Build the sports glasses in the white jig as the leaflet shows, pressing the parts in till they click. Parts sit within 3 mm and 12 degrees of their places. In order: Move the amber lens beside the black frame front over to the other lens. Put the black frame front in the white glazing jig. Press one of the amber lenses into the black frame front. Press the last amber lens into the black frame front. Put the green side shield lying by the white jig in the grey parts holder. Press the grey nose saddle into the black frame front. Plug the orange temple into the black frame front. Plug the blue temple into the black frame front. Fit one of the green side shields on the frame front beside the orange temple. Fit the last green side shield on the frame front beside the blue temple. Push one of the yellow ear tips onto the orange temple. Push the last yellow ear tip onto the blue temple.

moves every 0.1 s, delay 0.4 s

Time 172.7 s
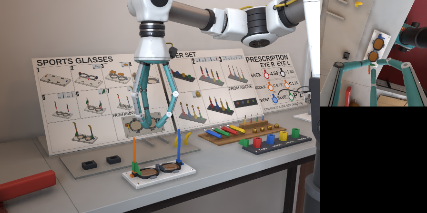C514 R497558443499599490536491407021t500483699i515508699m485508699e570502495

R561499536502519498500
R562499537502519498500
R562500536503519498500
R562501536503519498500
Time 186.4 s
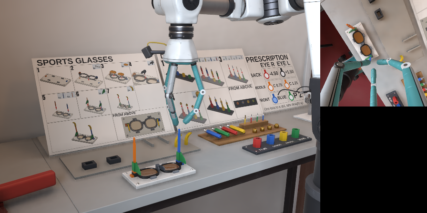C514 R512558456498600502546499589021t500483700i515509699m486508700e583486508

R506546530519501511500
R503549518516501509500
R501542511512500507500
R499527505508500504500
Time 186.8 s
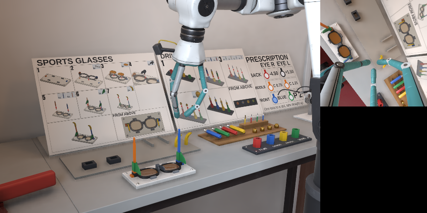C514 R514560474487597521548487587021t500483700i515509699m486508700e591482512

hold
R499504500502500501500
hold
hold
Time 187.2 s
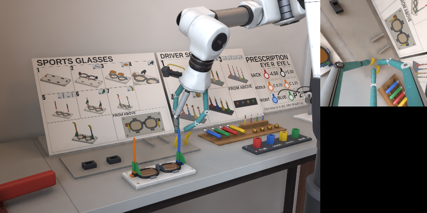C514 R514574481478590537551478583021t500483700i515509699m486508700e595487512

hold
R499507502
R497515506499500500500
R496521509
R495521509
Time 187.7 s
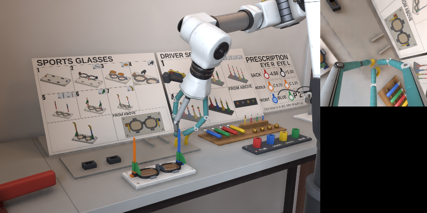C514 R514576482477589539551477583021t500483700i515509699m486508700e594489512

R496515506
hold
hold
Rt500503500i498499500m503498500
